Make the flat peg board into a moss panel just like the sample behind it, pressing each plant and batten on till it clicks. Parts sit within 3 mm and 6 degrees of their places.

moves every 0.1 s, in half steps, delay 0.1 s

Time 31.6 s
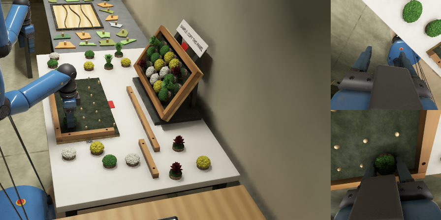C534 R421751594500600500529500404052e375691528 L346732716500600500574500433072e342691639

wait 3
R497500501
hold
hold
R497504501
R499508502
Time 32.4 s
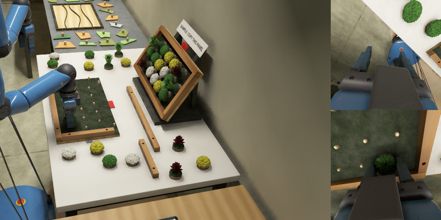C534 R421751594500600500529500404052e375691528 L347732716500600500574500433072e342691639

R499510502
R500510500
R499510502
hold
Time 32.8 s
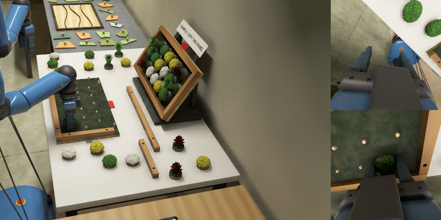C534 R421753594500600500529500404052e375691528 L346731716500600500574500433072e342691639

hold
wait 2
R499506502500498500514
R499504502500498500509
R499502502
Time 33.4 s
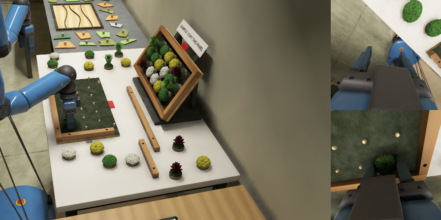C534 R421753594500600500530500405052e375691528 L346732716500600500574500433072e342691639

hold
hold
R500494500
R500468500
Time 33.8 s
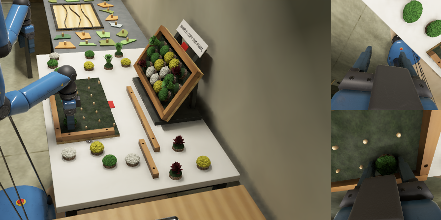C534 R421752595500600500530500405061e375691528 L346732716500600500574500433072e342691639

R503440499
R514420492
R531412482500500500511
R550420470501500498500
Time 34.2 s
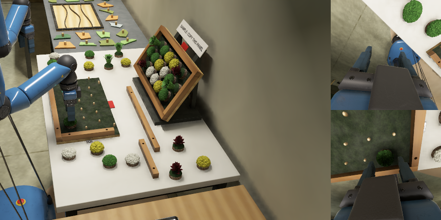C534 R424736593500600500530500405061e376691529 L346732716500600500574500433072e342691639

R569434460
R582454455499500497500
R589472453500500496500
R591486454500500496500
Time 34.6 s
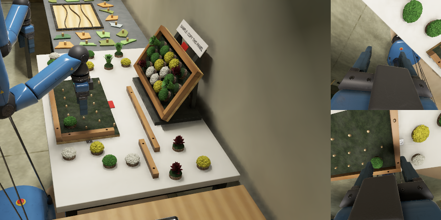C534 R440725584502600501530501405072e381691533 L346732716500600500574500433072e342691639

R591494454500500496500
R595498449500500494500
R597500443500502494500
R597498443500502494500
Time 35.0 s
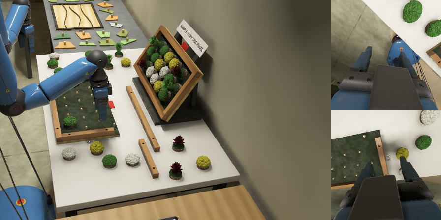C534 R461724573506600502530500405072e390690535 L346732716500600500574500433072e342691639

R596496445
R596496445501500496500
R598498448502500494500
R597500450500500494500
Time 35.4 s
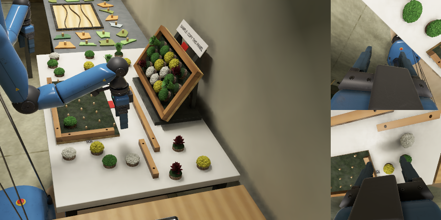C534 R482724561508600504530501405072e403686536 L346732716500600500574500433072e342691639

R597500450500500494500
R597502450500500494500
R596504447
R594502446500500496500
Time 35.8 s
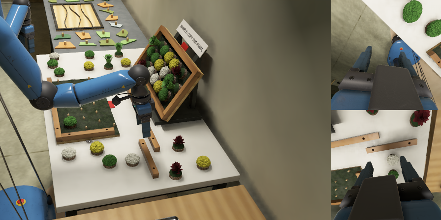C534 R503724550511599504530501405072e418680534 L346732716500600500574500433072e342691639

R591498448500500494500
R590496451502500494500
R584496455502500494500
R566498463
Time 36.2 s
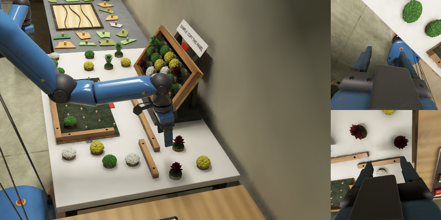C534 R522724540514599506530501405072e434669531 L346732716500600500574500433072e342691639

R547500473500500496500
R525500486
hold
R500500500
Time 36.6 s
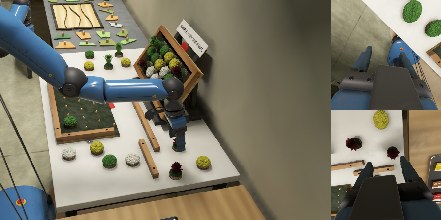C534 R528724536516599506530500405072e439665529 L346732716500600500574500433072e342691639

hold
hold
B504500500
B510500500
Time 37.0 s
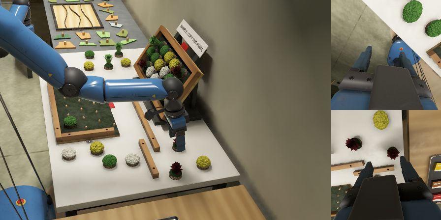C534 R528724536516598505530500405072e440665530 L347732716500600500574500433072e343691639

B517500500
B523500500
B529501500
B532501500
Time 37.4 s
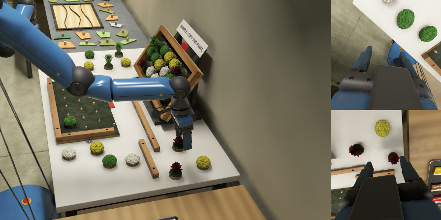C534 R538724539517598505530500405072e449665533 L356731719500600500574500433072e352691642

B532500499
B531500499
B529501500
B525501500
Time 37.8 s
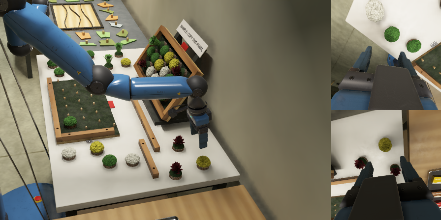C534 R551724544516599505530500405072e462665537 L370732724499600500574500433072e365691646

B520500500
B514500500
B507500500
hold
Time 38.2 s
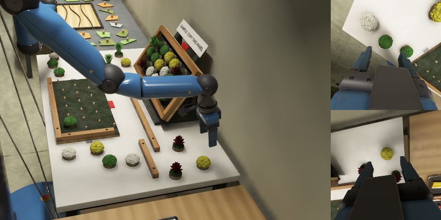C534 R558725546516599505530500405072e468665539 L376732726499600500574501433072e371691648

hold
hold
hold
hold
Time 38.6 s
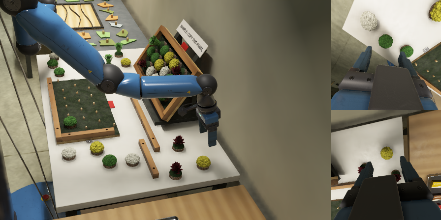C534 R557724545517598505530500405072e468665539 L375731726500600500574500433072e371691648

hold
R500506500e500506500 L500506500e500506500
R498520499e500522500 L498520499e500522500
R498536499e500536500 L498536499e500536500
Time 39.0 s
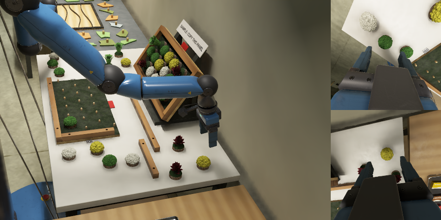C534 R557726546516599505530500405072e468667539 L376734726500600500574500433072e371693648

R500544500e500542500 L500544500e500542500
R502544501e500542500 L500544500e500542500
R502538501e500542500 L500538500e500542500
R500522500e500530500 L500522500e499528502
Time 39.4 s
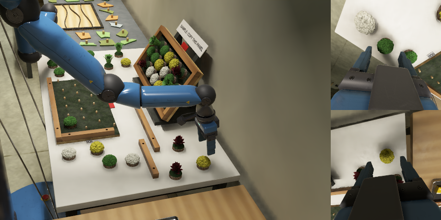C534 R557736546516599505530500405072e468676539 L375744726500600500574500433072e371702648

hold
hold
hold
hold
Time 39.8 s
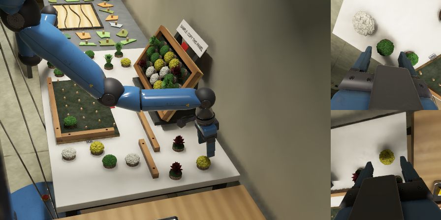C534 R557737546516598505530500405072e468677539 L375744726500600500574500433072e371704648

hold
R501526498
R500552496
R499562497
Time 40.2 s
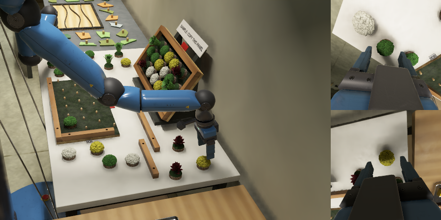C534 R557742545516599505530500405072e468677539 L375744726500600500574500433072e371704648

R498560499
R500548500
R500532500500500500489
R500520500
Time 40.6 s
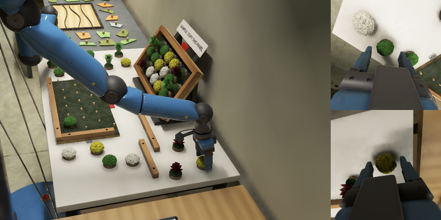C534 R557753545516599505530500405072e471674539 L375744726500600500574500433072e371704648

R500512500
R500504500
hold
R500500500500500500478
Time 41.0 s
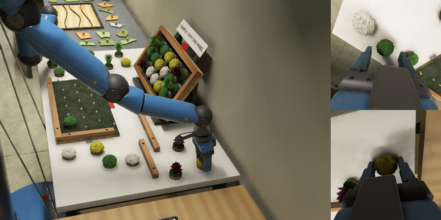C534 R557755545516599505530500405061e472673539 L375744726500600500574500433072e371704648

hold
hold
hold
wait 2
R495472502
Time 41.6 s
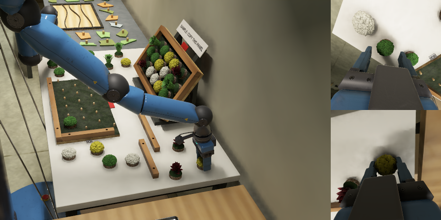C534 R557755545516599505530500405052e472673539 L375744726500600500574500433072e371704648

R488442508
R469430520
R448432534
R437448542
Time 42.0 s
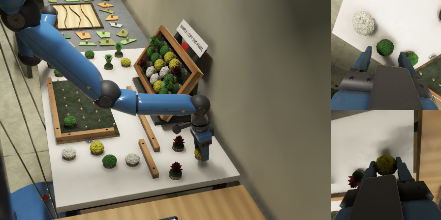C534 R551741549516598505530500405052e461683540 L375744726499600500574500433072e371704648

R436464544
R456482530
R484494513
R499500504
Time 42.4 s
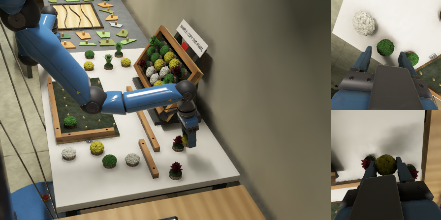C534 R541736556516599505530500405052e453689543 L375744726500600500574500433072e371704648

hold
hold
R480494512
R457490528
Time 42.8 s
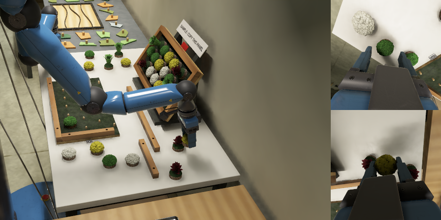C534 R540736557516599505530500405052e452689543 L376744726499600500574500433072e371704648

R434494543
R421498555
R414500557
R413498552
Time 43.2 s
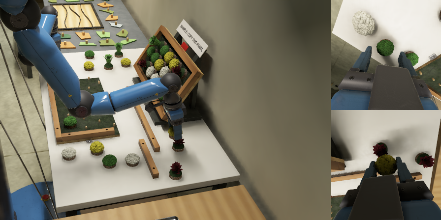C534 R524735568516598505530500405052e439696546 L375744726500600500574500433072e371704648

R413500552
R414502557
R413500559
R416500557
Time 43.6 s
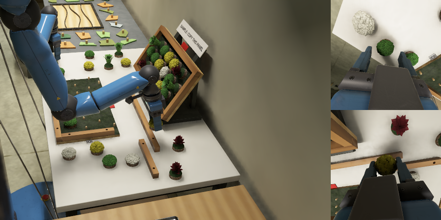C534 R505735580516599505530500405052e425701546 L375744726500600500574500433072e371704648

R416502557
R415502559
R415500559
R415500559
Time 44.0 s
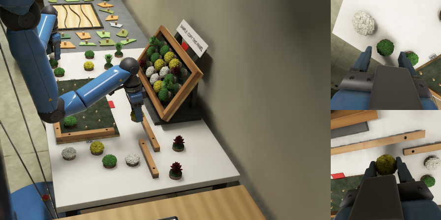C534 R486735593517598505530500405052e415703545 L375744726500600500574500433072e371704648

R415502559
R415502559
R416502557
R416502557
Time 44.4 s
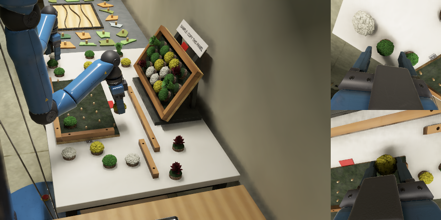C534 R467735606517598505530500405052e409704544 L375744726500600500574500433072e371704648

R414504555
R414506550
R428518543
R448532536
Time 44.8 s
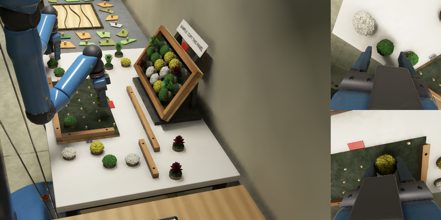C534 R449737617517598505530500405052e407704544 L375744726500600500574500433072e371704648

R470534523
R487528510
R497518503
hold
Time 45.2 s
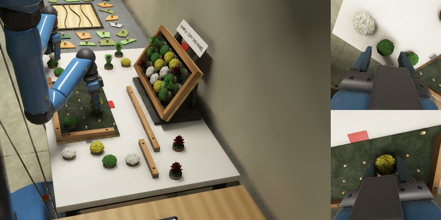C534 R445744620516599505530500405052e406704544 L375744726500600500574500433072e371704648

hold
hold
R501502503
R502508505
R502516505
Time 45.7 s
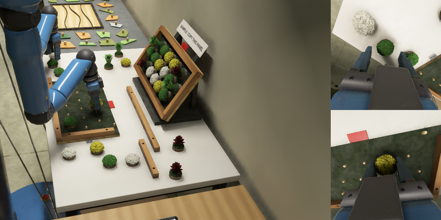C534 R445745620516599505530500405052e406704544 L375744726500600500574500433072e371704648

R501520503
R499520502
R499518502
R500514500
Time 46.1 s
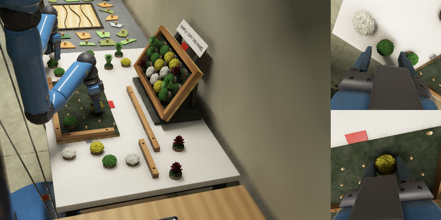C534 R445749621516599505530500405052e406704544 L375744726500600500574500433072e371704648

R500508500
R500506500
R499506502
R499506502
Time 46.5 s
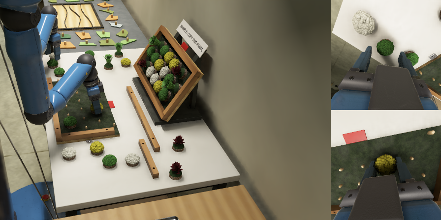C534 R445750621516599505530500405052e406704544 L375744726500600500574500433072e371704648

hold
hold
hold
R501504503 L498524495
R502508501 L497548490
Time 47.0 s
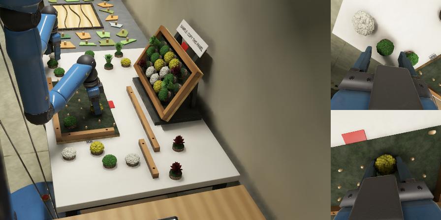C534 R445751621516599505530500405052e406704544 L375745726500600500574500433072e371704647

R501510503 L497548492
R501510503 L499538497500500500490
R501508503 L500528500
R501510503 L501518503
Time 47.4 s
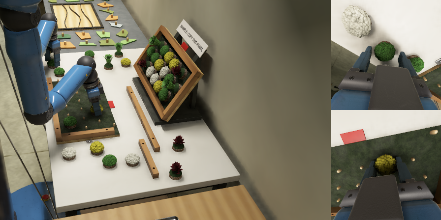C534 R445752620516599505530500405052e406704544 L375754724500600500574500433072e371704645

hold
L501502503
hold
L502502501500500500470
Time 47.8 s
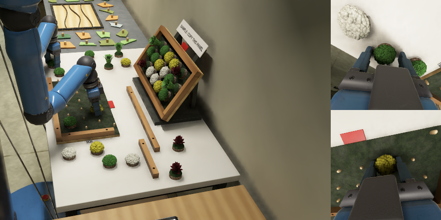C534 R445752620516599505530500405052e406704544 L375756724500600500574500433063e371704645

hold
hold
hold
hold
R500508504500500500514 L508470501500502500500
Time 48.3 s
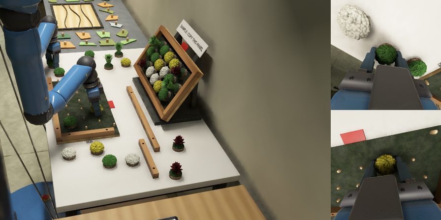C534 R445752620516599505530500405052e406704544 L375756724500600500574500433051e371704645

R500506504500500500508 L519442501500504500500
L546436498500508500500
L574446492500512500500
L587458486503514499500
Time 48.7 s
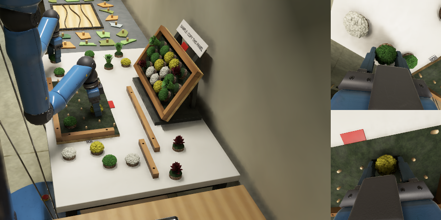C534 R445753621516599505530500405066e406704544 L382745724499600501571501429051e372704647

L583470485503514497500
L552484488503510499500
hold
L500500500
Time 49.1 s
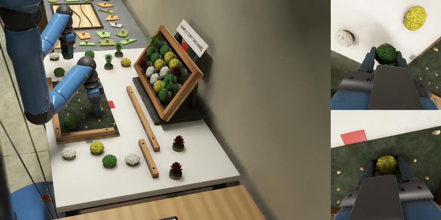C534 R445753621516599505530500405060e406704544 L396739721500600503564503423051e373704647

hold
hold
hold
hold
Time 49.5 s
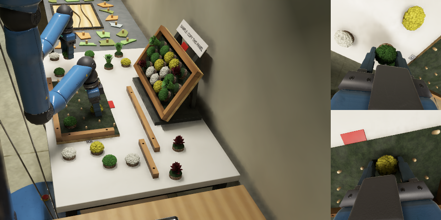C534 R445753621516599505530500405060e406704544 L396739721500600503564502424051e373704647

L499498497
hold
L498500499
hold
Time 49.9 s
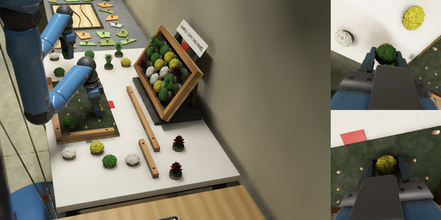C534 R445753621516599505530500405060e406704544 L396739721500600503564502424051e373704647

hold
R501466498 L521494478503506499500
R501432492 L543488455503512497500
R507422466499500502500 L558490434503518499500
R516430437499500504511 L562496417500522500500
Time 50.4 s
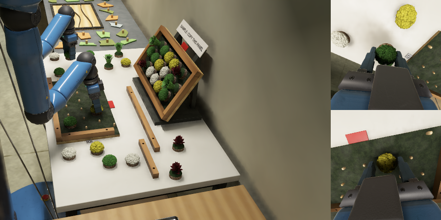C534 R445743620516599506530500405060e406704543 L402738715501600505560503420051e371704641

R524450417498500506500 L558500406498524499500
R529470402498500506500 L545502400498524499500
R530484394498500506500 L526502394496524499500
R531494392498500506500 L510504392496522499500
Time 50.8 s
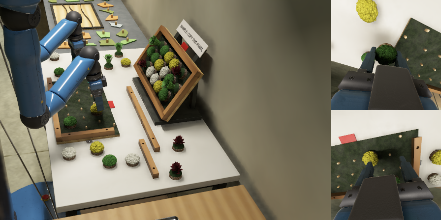C534 R451733601512599505530501405071e401704534 L413738694501600504544503410051e363703630

R531498392 L500516399495520502500
R530498394497502501500 L495528412494518504500
R532500395 L495540447495512502500
R533500393 L496546481
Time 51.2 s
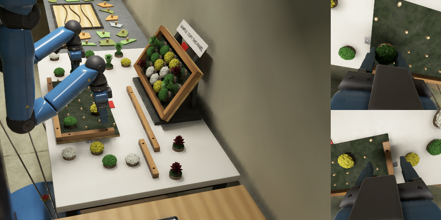C534 R458733578509599505530502405071e392703529 L413742673499600501531501405051e351701624

R532500390496500500500 L499538497
R530504389495500502500 L501528503
R526518394494500504500 L501518503
R520534403493500508500 L502512501
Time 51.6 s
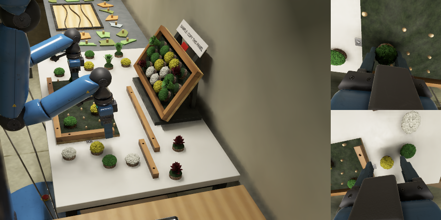C534 R464733554508600503530501405071e388703534 L413750673500600500530500405051e350700623

R514544430494500510500 L500510500
R508544462496500511500 L502510501
R504528484497500507500 L502510501
hold
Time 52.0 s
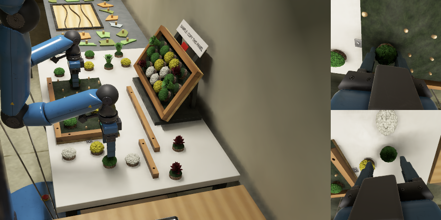C534 R467742541500600501530501405071e390703536 L412752673499600501530501405051e350700623

hold
R500500500
R500506500
R503530497 L502502501
